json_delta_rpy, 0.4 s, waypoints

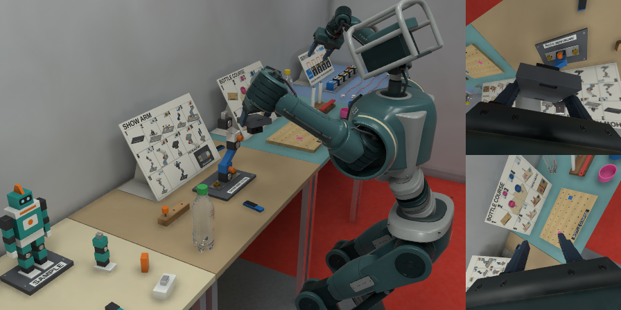R 440 -443 405, 52 -25 -82, -74 -61 -29, 58. L 468 50 275, 42 -30 -86, 55 83 -3, 80. Base. Camera -256 1430 861, 46 -78 -42, -86 -51 0

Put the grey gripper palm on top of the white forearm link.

{"right": {"position": {"x": 0.0, "y": -0.2, "z": 0.0}}, "left": {"position": {"x": 87.1, "y": 6.3, "z": 74.5}, "rotation": {"roll": -0.9, "pitch": -6.7, "yaw": 25.9}, "grip": 0.63}, "base": {"forward": 0.1, "left": 0.0, "turn_left": 0.0}}
